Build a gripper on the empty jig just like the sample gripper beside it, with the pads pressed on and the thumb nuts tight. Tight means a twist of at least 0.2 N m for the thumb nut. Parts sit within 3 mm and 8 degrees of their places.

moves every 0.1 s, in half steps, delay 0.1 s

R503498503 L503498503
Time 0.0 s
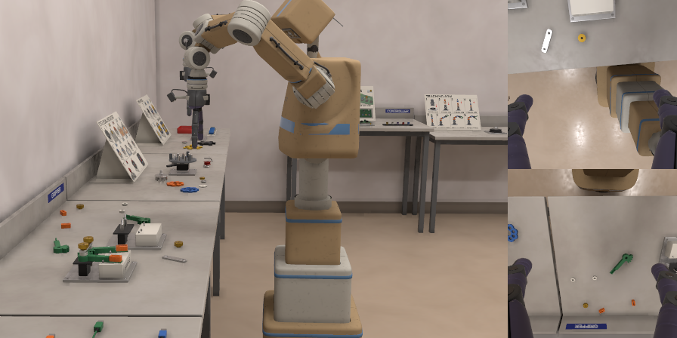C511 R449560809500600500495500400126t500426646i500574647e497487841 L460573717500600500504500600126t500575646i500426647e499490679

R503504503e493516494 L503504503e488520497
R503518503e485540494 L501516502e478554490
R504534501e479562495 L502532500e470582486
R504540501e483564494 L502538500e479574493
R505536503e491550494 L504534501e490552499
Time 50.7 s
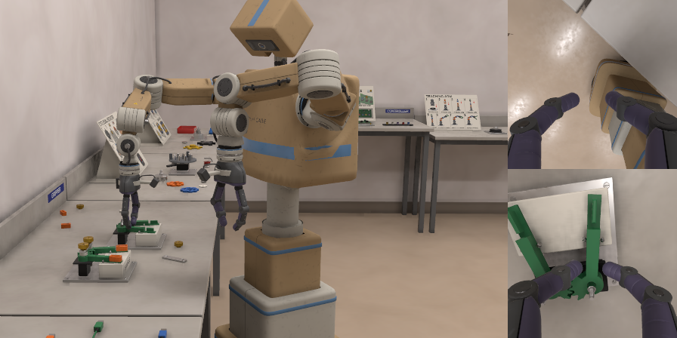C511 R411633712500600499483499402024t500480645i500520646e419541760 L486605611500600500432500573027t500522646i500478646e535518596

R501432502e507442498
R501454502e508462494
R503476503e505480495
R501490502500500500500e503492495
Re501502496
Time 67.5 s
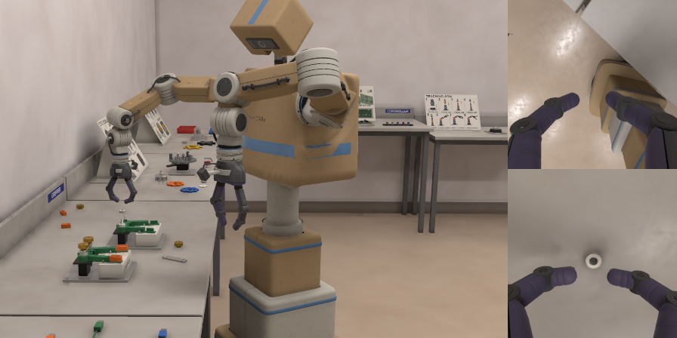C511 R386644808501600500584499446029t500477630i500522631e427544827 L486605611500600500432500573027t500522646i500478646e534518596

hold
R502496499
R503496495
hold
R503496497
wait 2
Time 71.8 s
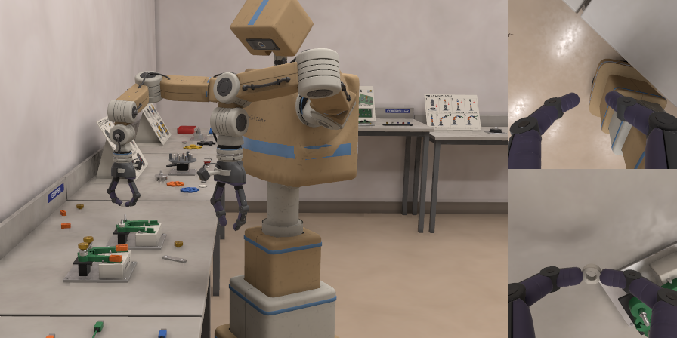C511 R399632749500600500584500446015t500483630i500515630e415540795 L486605611500600500432500573027t500522646i500478646e534518596

R524482407e505488408
R518492430e505496431
R511502457e506506454
R504506483
R503508497
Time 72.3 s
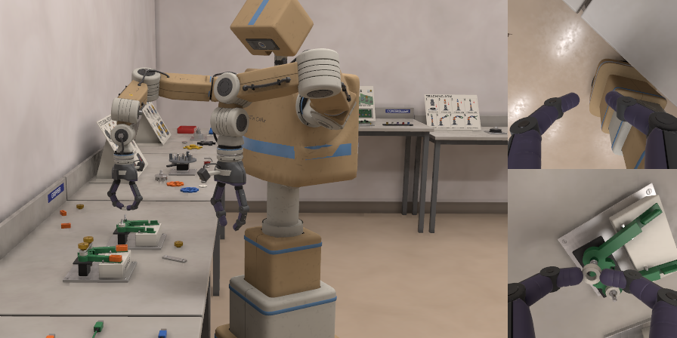C511 R404629727500600500584500446015t500483630i500515630e416537775 L486605611500600500432500573027t500522646i500478646e534518596

hold
hold
hold
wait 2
R501498504
R500500506
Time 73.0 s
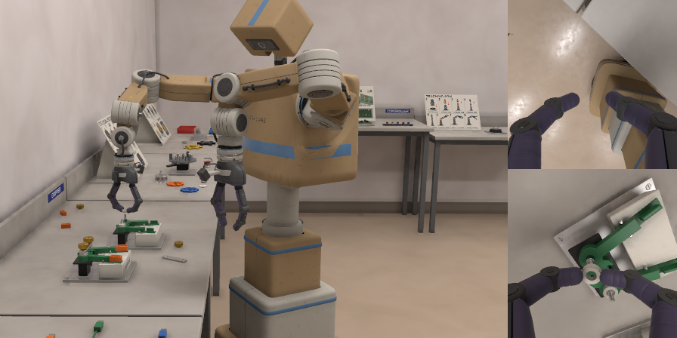C511 R404631726500600499584500446015t500483630i500515630e416538774 L486605611500600500432500573027t500522646i500478646e535518596

hold
R503498505
hold
hold
R502498500501500502500
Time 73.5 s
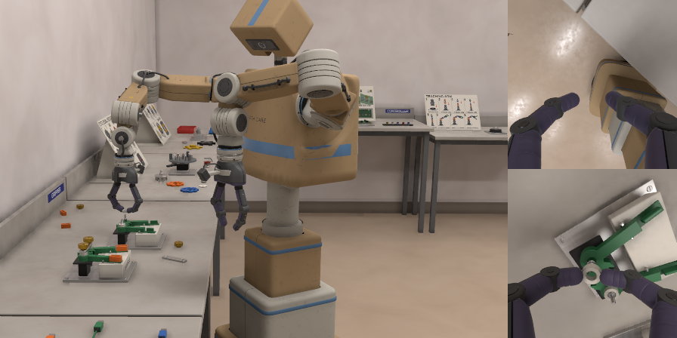C511 R404631727500600499584500446015t500483630i500515630e416538775 L486605611500600500432500573027t500522646i500478646e535518596

R500502500506500508500
R500502500508500510500
R502504500
R503504503501500502500
R501508502
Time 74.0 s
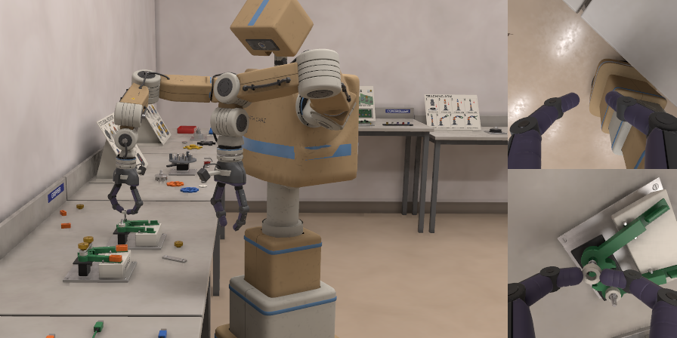C511 R404632726495600503584506446015t500483630i500515630e416538771 L486605611500600500432500573027t500522646i500478646e535518596

R501508502
R501508502
R501508502
R501510502
R501510502
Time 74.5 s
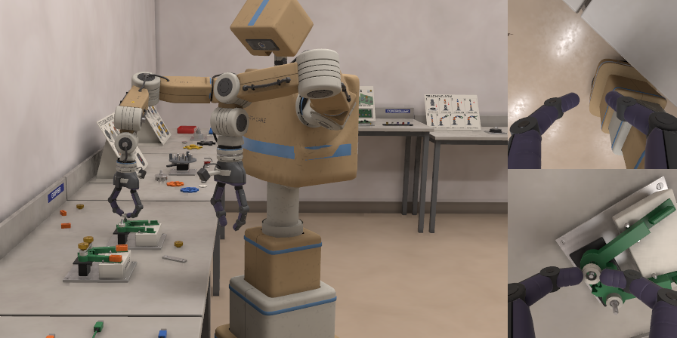C511 R404635727495600504584506446015t500483630i500515630e416540771 L486605611500600500432500573027t500522646i500478646e535518596

R501508502
R501508502
R501508502
R501506502
hold
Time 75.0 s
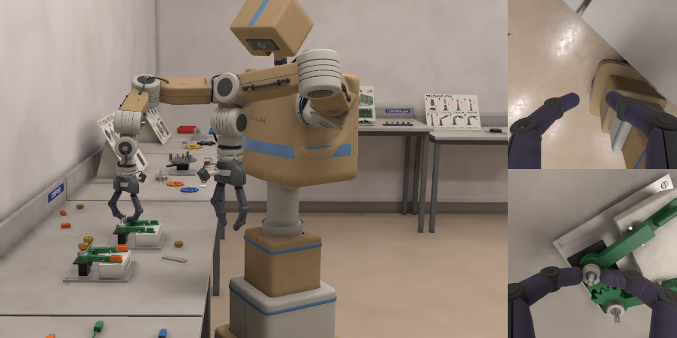C511 R404638727495600504584506446015t500483630i500515630e416542770 L486605611500600500432500573027t500522646i500478646e535518596

hold
hold
Rt500502499i500497499
Rt500501500i500499500
Rt500498500i500502500
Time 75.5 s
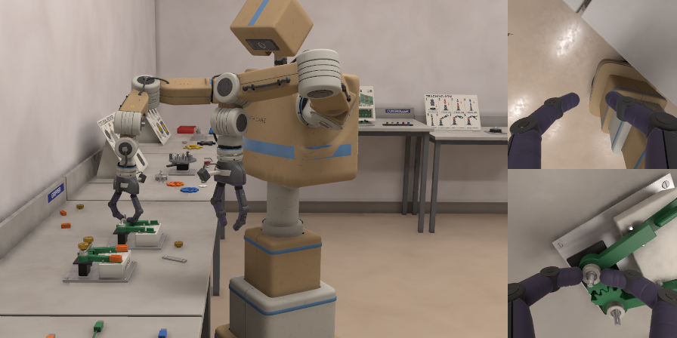C511 R404638727495600504584506446015t500483630i500515630e416542770 L486605611500600500432500573027t500522646i500478646e535518596

R501496502t500496500i500504500
R501482502499500498500t500494500i500507500
R501464502497500497500
R501440502497500495500t500498500
R501424502497500495500e501450511
